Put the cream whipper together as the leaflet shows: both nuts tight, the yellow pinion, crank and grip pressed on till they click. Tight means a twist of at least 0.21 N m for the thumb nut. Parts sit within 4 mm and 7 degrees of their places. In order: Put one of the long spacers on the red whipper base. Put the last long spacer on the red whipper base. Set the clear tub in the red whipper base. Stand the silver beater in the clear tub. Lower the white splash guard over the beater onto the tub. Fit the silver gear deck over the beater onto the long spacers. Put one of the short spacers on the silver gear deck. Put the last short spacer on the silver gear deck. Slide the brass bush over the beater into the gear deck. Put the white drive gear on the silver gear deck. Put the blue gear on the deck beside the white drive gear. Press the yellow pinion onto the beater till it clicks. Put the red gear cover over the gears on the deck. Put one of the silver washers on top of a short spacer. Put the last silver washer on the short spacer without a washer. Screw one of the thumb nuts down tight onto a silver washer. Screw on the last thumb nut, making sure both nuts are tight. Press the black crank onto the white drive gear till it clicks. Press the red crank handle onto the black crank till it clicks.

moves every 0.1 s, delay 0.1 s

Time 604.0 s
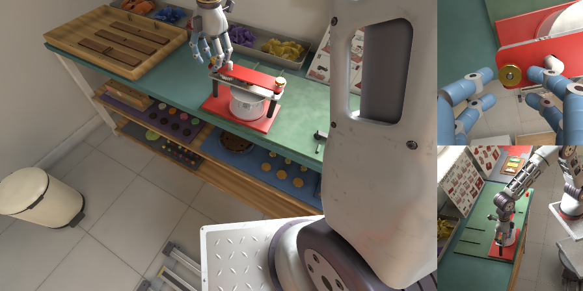C556 R495588388500600500577500436038t518473646i518527647m482527646r482473647e526480310 E495556

R501485500
R506478497500494501500
R513474494500488500500
R520476490500482500500
R525482488500478500500
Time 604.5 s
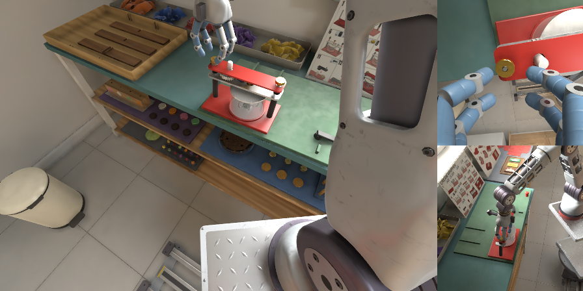C556 R498579386500600500582500443038t518473646i518527647m482527646r482473647e528477306 E495556

R527486488500476500500
R526488488500475500500
R526490488500476500500
R527489488500476500500
R527490488499475499500
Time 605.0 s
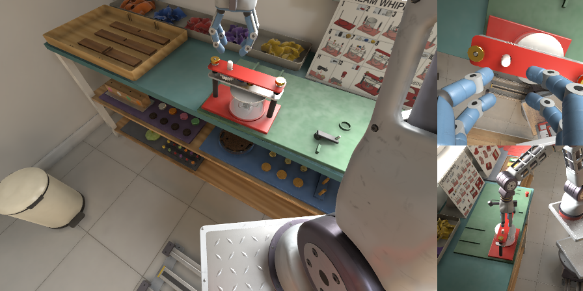C556 R512571380499600501599501484038t518473646i518527647m482527646r482473647e536471296 E495556

R527490487499475499500
R527490487500476500500
R528491487500476500500
R527494488500476500500
R527496488500476499500
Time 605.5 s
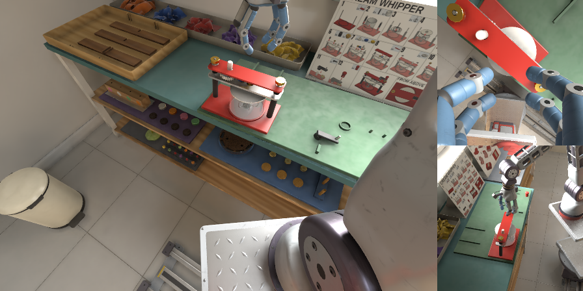C556 R527566373499600500595501530038t518473646i518527647m482527646r482473647e542467287 E495556

R527499488500475499500
R527504488499475500500
R527513488499476500500
R526521488500477500500
R519531491500482500500
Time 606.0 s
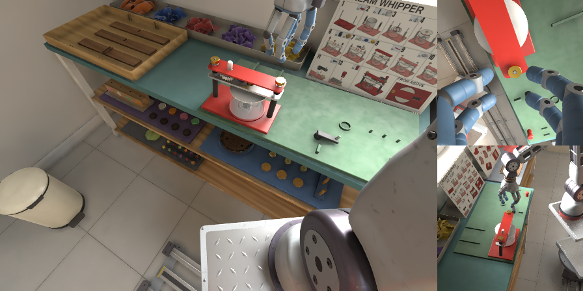C556 R542567366499600500572501569038t518473646i518527647m482527646r482473647e546465281 E495556

R512538494500489499500
R506535498500495499500
R502527499
R500520500
R500513500
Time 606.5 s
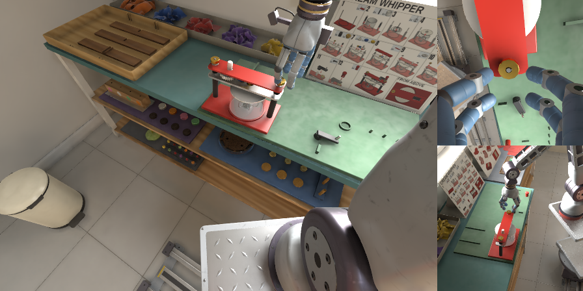C556 R548584364500600499558501582038t518473646i518527647m482527646r482473647e547467287 E495556

R500506500
R500501500500499500500
hold
hold
Rt500501500i500498500m500499500r500503500
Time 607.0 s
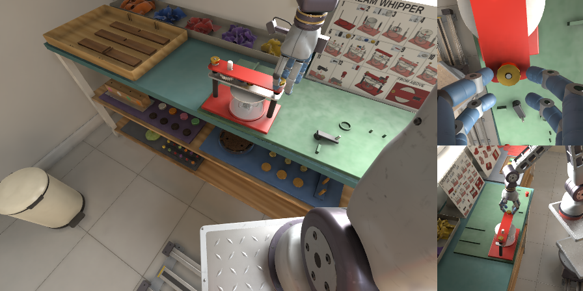C556 R548588364500600500557500582038t518473646i518527647m482527646r482473647e547467289 E495556

Rt500505500i500495500m500495500r500506500
Ri500495500
Rt500504500i500495500m500495500r500506500
Rt500504500i500495500m500495500r500506500
Rt500500501i500495500m500495500r500506500
Rt500499500i500495500m500495500r500506500
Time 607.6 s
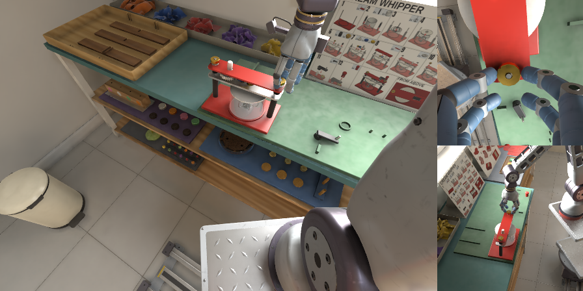C556 R548588364500600500557500582027t518478647i518521647m482521646r482481647e547467289 E495556

Ri500499499m500495500r500506499
Ri500500499m500495500r500506499
R499501499m500495500r500506500
Rm500495500
Rm500495500r500505500
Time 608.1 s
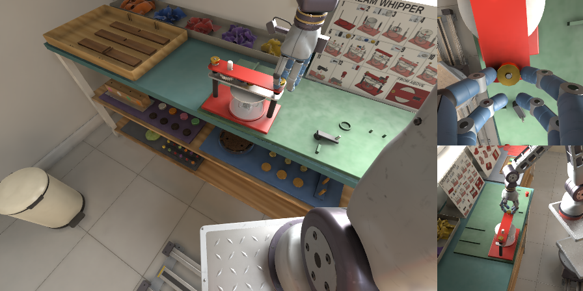C556 R548588364500600500557500582027t518477647i518520647m482514646r482490646e547467289 E495556

R499500500i500499500m500495500r500505500
Rm500495500
Rm500495500
Rt500506498i500492497m500493496r500508496
Rt500517494i500476490m500478487r500523486
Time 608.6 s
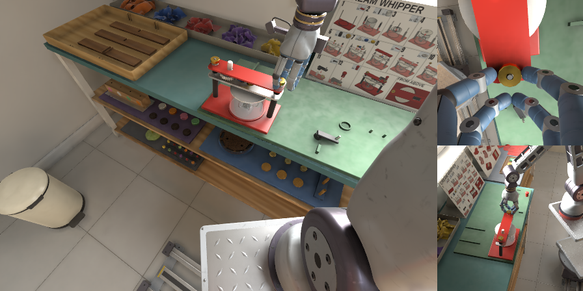C556 R548588364500600500557500582028t518477647i518521647m482508647r482494647e547467289 E495556

Rt500526488i500463480m500466476r500535474
Rt500526487i500460477m500464474r500537472
Rt500526487m500464474r500537472
hold
hold
R501499498500504500500r500537473
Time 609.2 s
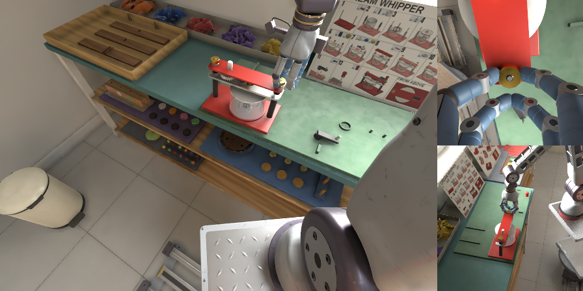C556 R548588364500600500557500582020t519482645i518518646m482506645r482497645e547467289 E495556

R500499497500509500500
R499499497500514500500
R499499496500518500500
R499500496500519500500
R499500496500520500500
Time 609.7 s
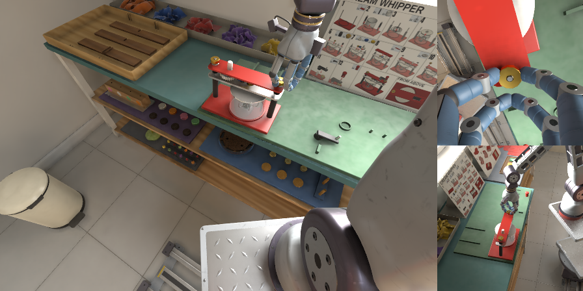C556 R547588363500600500574500567020t518483645i518518646m482506645r482497646e547467288 E495556

R498499497500520500500
R498500498500520500500
R497500498500520500500
R497500498500520500500
R497500499500518500500
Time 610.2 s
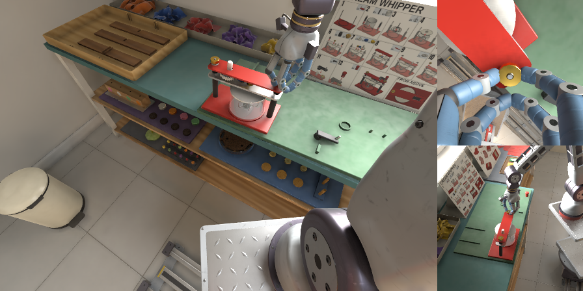C556 R546588362500600500593500537019t517483645i518518646m482506645r482497646e547467287 E495556

R498500499500515500500
R498500499500509500500
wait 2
Rt501519492i500469485m500471483r500529481
Rt501507498i500489497m500489496r500511495
Rt500499500i500499500m500500501r500500501
R500499499i500500499m500500499r500499500
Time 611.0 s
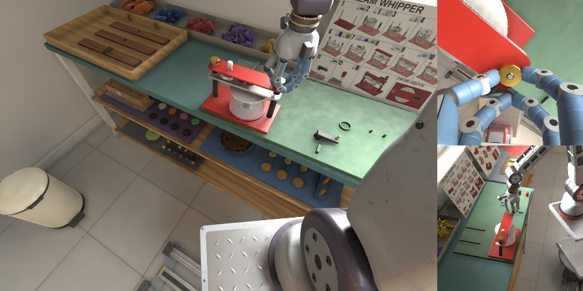C556 R545588362500600500598500521022t516482645i518520646m482507646r482496646e546467287 E495556

R500496500i500500499m500500499
R500491500t500499500m500500499r500500499
R500487500t500497500i500501500m500502499r500498499
R500487501t501492500i500506500m500508500r500492500
R500492501t501490500i500509500m500515500r500486500
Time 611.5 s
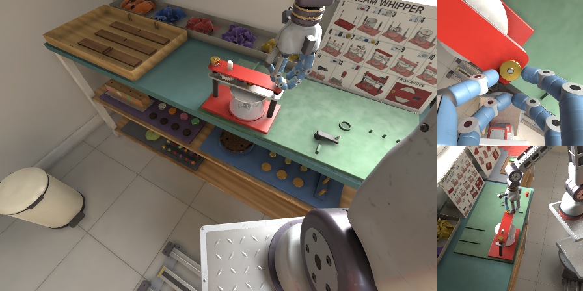C556 R545584361500600500598500520027t516478645i518522646m482509645r482493646e547466285 E495556

R500497500t502493501i500506500m500516501r500483500
Rr500486500
Rt501500501i500499501
R500500500t500502500
R502495499500498501500r500498500
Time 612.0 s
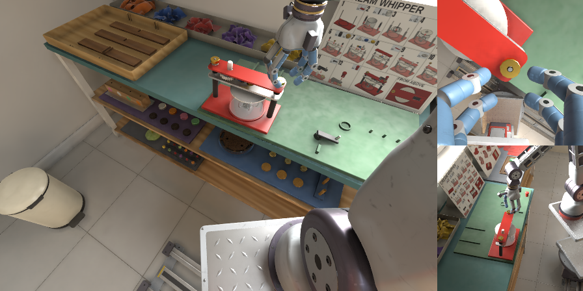C556 R545582362500600500598500520042t518470647i518528647m482526646r482475646e547466284 E495556

R506491497501495501500t500502500i500499500
R514494494503490501500
R520501491504485501500
R523506490504483501500
R523509489504482501500
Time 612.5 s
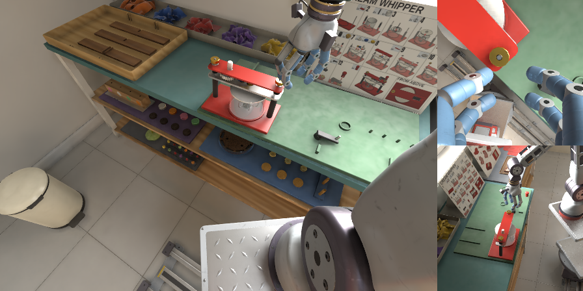C556 R552581359498600504593501537039t518473646i518527647m482526646r482473646e548465279 E495556

R523512490504482502500
R523513490503483502500
R523513490503483502500
R523512490504482502500
R523512491503482503500
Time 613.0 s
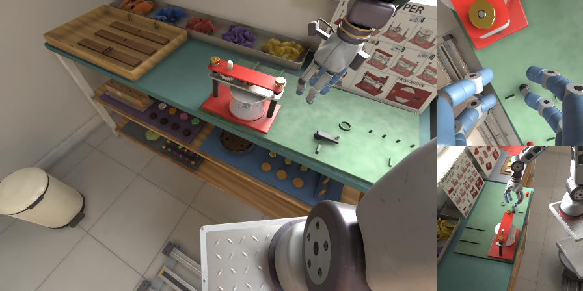C556 R564587353491599509576500565039t518473646i518527647m482526646r482473646e552464277 E495556

R523513491503482503500
R523515491503482503500
R523515490502483503500
R523518491502483503500
R523519491502482503500
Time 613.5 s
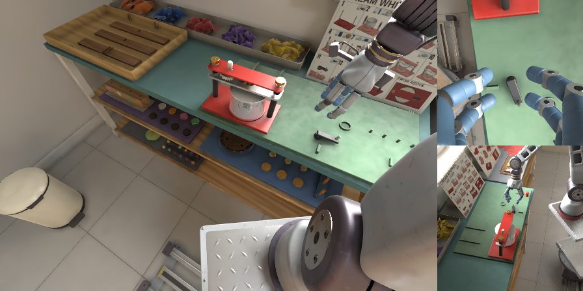C556 R576595348482598510550501586039t518473646i518527647m482526646r482473646e559466281 E495556

R523524491502482504500
R521528491501484504500
R516530494501488502500
R509528497501493501500
R503521499
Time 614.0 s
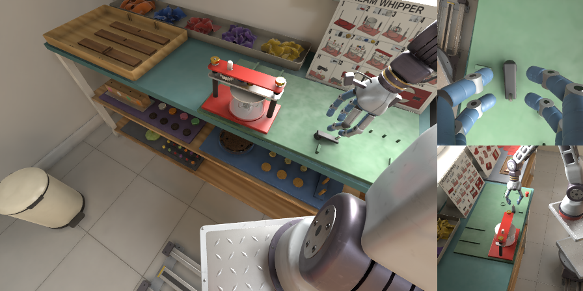C556 R586609344473596507525500597039t518473646i518527647m482526646r482473646e571472293 E495556

R501513500
R500506500
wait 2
R500500500
R500501500
R500506500500501500500
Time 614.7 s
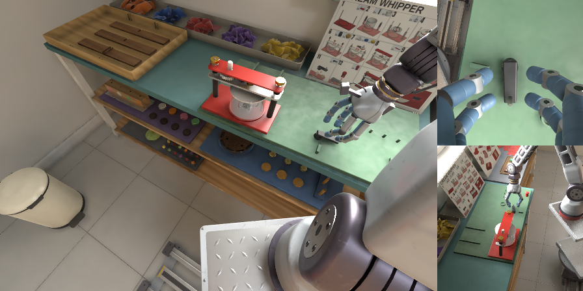C556 R587614344473596507524500597039t518473646i518527647m482526646r482473646e575475297 E495556

R500512500
R500518500500502500500
R500519499
R500515500
R500509500
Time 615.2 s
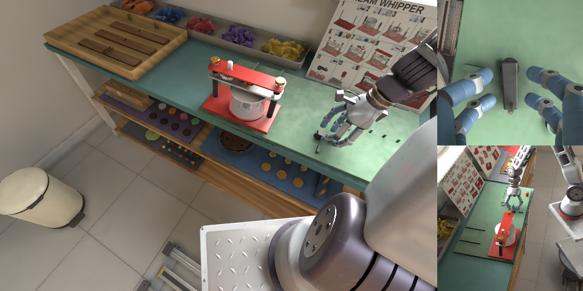C556 R587621344473596507526500597039t518473646i518527647m482526646r482473646e579478302 E495556

R500505500
hold
hold
Rt500503500i500496499m500497500r500502500
Rt500505500i500494499m500496500r500504500
Ri500495500r500504501
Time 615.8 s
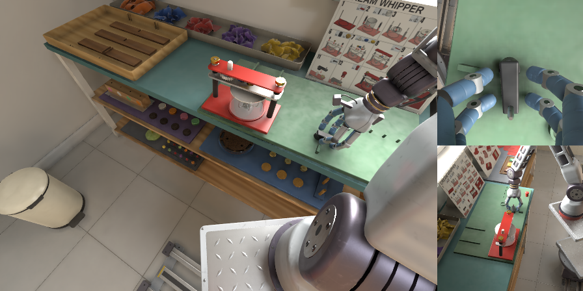C556 R587624344473596507526500597037t518473646i518527647m482526646r482473646e580479304 E495556

Rt500505500i500496500m500496500
Rt500505500i500496500m500495500r500505500
Rt500505500i500495500m500496500r500505500
R500501500500500500500t500505500m500496500r500505500
Rt500505500i500496500m500496500r500505500
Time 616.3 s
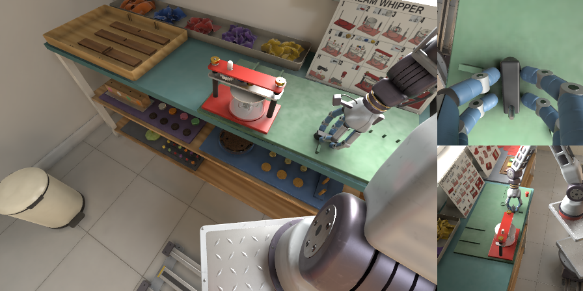C556 R587624344473596507526500597022t518482646i518519646m482521646r482476647e580479304 E495556

Rt500499500i500501500m500496500r500506500
Rt500499500m500496501
Rm500501500r500506499
Rr500507500
Rr500507499
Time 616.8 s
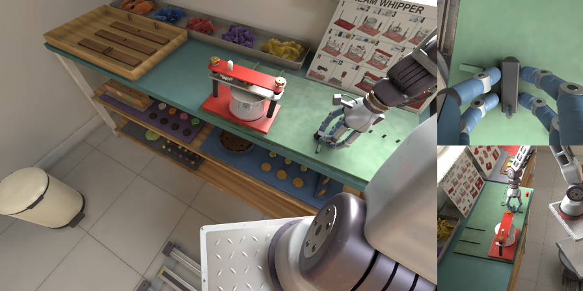C556 R587623344473596506526501597022t518482647i518520647m482517647r482477647e579479304 E495556

Ri500499500m500501500
Rr500508499
hold
hold
R500502502
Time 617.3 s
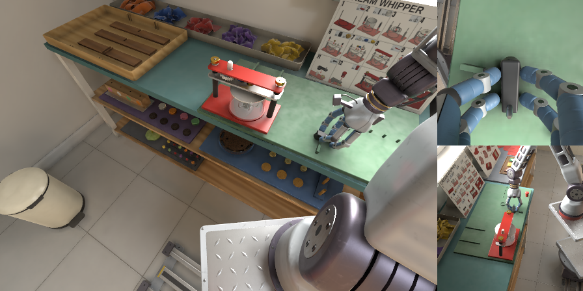C556 R587623344473596506526501597021t518482647i518519647m482519647r482478648e579479304 E495556

hold
hold
Rr500508499
hold
hold
Rt500502500i500498500m500499500r500504499
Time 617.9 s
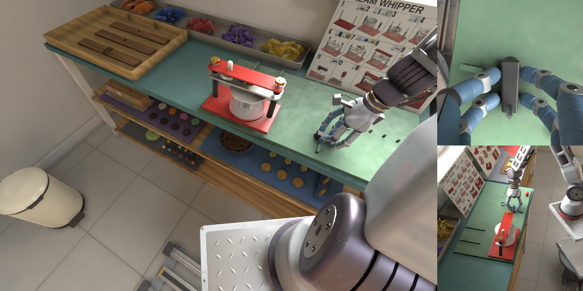C556 R587623344473596506526501597021t518482647i518519647m482519647r482478648e579479304 E495556

Rt500509497i500488496m500488496r500515495
Rt500517493i500477490m500478491r500526489
Rt500522489i500469484m500471485r500532484
Rt500519491i500473487m500475488r500526488
Rt500516493i500476489m500478490r500522491
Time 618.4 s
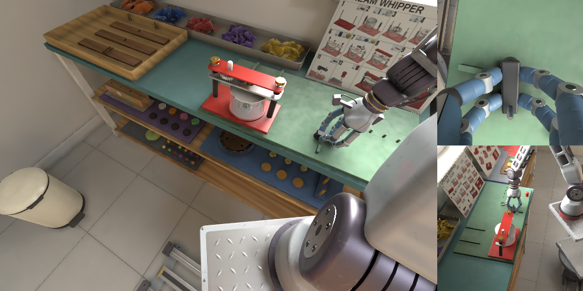C556 R587624344473596507526501597016t518485646i518517646m482516645r482483646e580479304 E495556

R500499500t500519491i500472486m500474487r500526488
R500494500t500520490i500470485m500473486r500528487
R500489500t500514494i500478491m500480492r500520492
R500487500i500479491m500481492r500519493
R500489500
R500494500r500519492
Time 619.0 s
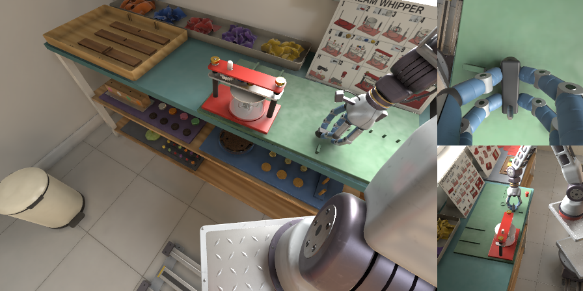C556 R587620344473596507526500597016t518485646i518517646m482516645r482483646e578477301 E495556

hold
hold
hold
R500492500
R499481501500498500500
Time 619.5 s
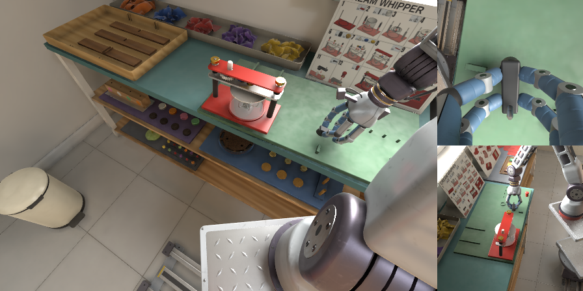C556 R587618344473596507526500597016t518485646i518517646m482516645r482483646e577476300 E495556

R496468503500494499500
R491458506500490499500
R483454509500483499500
R476456512499476498500t500515494i500477490m500479491r500520492
R472463515499472497500t500517492i500474488m500476489r500523490
